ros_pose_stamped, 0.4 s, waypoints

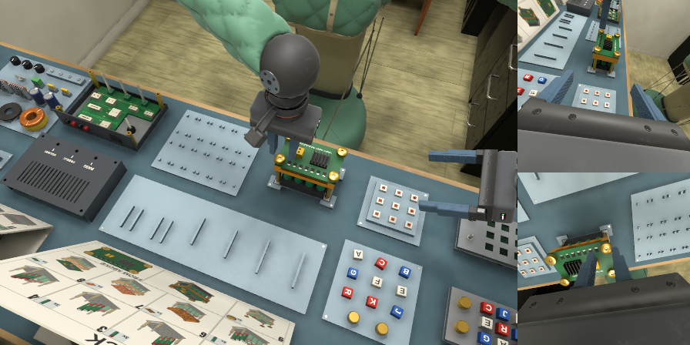R 750 107 118, 0 0 -100, 0 -100 0, 27. L 728 372 137, 0 -91 -41, -100 0 0, 96. Base. Camera 1134 222 698, -47 -21 -86, -38 93 -1
right_pose: {position: {x: 0.7504, y: 0.1068, z: 0.1181}, orientation: {x: -1.000, y: 0.000, z: 0.000, w: 0.002}}
right_gripper: {position: 0.0269}
left_pose: {position: {x: 0.7276, y: 0.3723, z: 0.1367}, orientation: {x: 0.593, y: -0.593, z: 0.386, w: 0.384}}
left_gripper: {position: 0.0964}
base: {forward: 0.0000, left: 0.0000, turn_left: 0.000}

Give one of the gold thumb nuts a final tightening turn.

right_pose: {position: {x: 0.7264, y: 0.1524, z: 0.1211}, orientation: {x: -0.908, y: -0.419, z: -0.001, w: 0.000}}
left_pose: {position: {x: 0.7273, y: 0.3733, z: 0.1367}, orientation: {x: 0.595, y: -0.594, z: 0.383, w: 0.382}}
base: {forward: 0.0000, left: 0.0000, turn_left: 0.001}
